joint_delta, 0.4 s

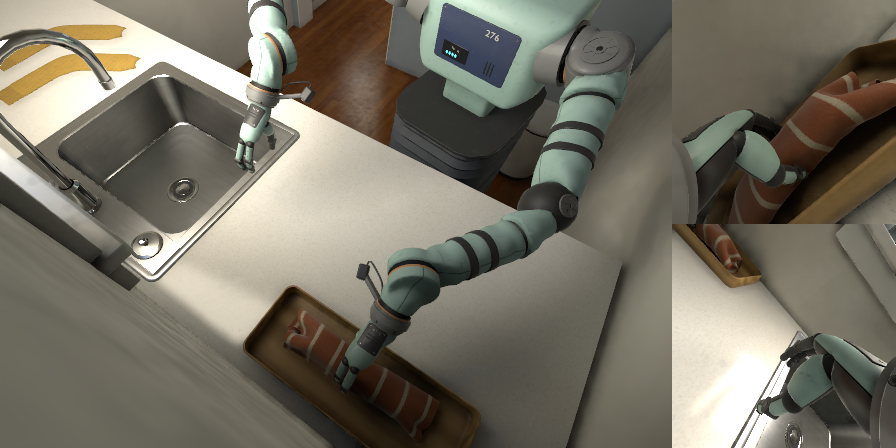R joints 99 64 -88 99 89 -65 73, 593 -175 1021, 0 0 -100, 99 17 0, 60, tips 13 3 104, 18 75 106, 3 75 105. L joints 71 34 -40 52 44 -62 59, 763 243 951, 27 4 -96, -95 -16 -27, 40, tips 14 -13 104, 19 -65 106, 4 -67 106. Torso joints 243. Base. Camera 850 286 1606, -37 -34 -87, -69 72 0

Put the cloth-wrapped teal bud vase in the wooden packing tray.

R500500500500500500500501t500500500i500500500m500501500 L522471490414490560463485t503458484i498528491m500517495 B500500500
